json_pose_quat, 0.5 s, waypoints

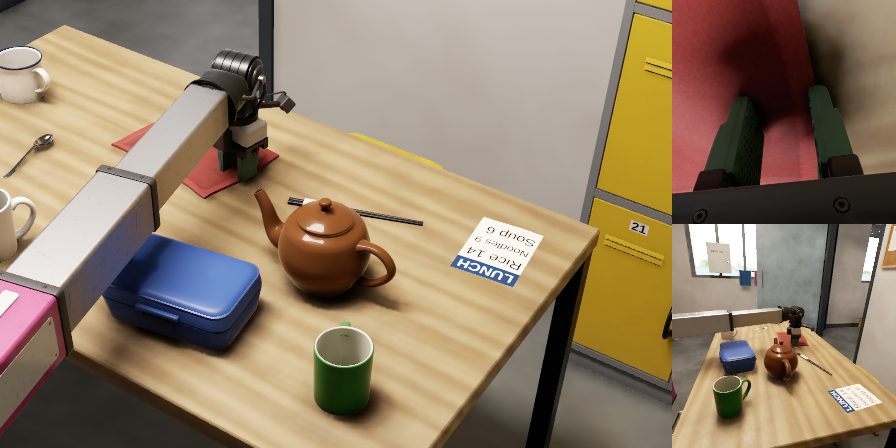R -277 979 15, -1 0 -100, 99 -14 -1, 34. Camera 706 -290 1115, -42 68 -61, 84 55 4
{"arm": {"position": [-0.277, 0.979, 0.015], "rotation": [0.004, -0.757, -0.654, 0.004], "gripper": 0.034}}

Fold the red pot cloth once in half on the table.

{"arm": {"position": [-0.277, 0.979, 0.011], "rotation": [-0.001, -0.757, -0.654, 0.001], "gripper": 0.021}}
